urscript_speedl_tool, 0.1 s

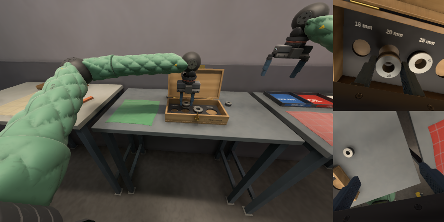R 538 161 543, 0 100 0, 96 0 -28, 110. L 107 312 528, 0 100 -1, 100 0 -8, 44. Head 16 34. Camera 381, 0 57 82, 100 0 0

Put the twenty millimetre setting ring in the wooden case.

speedl(in_tool([0.000, 0.000, 0.000, 0.00, 0.00, 0.00]), a=5) # right
rq_move(0) # right
speedl(in_tool([0.000, 0.000, 0.000, 0.00, 0.00, 0.00]), a=5) # left
rq_move(180) # left
set_head([0.00, 0.00])
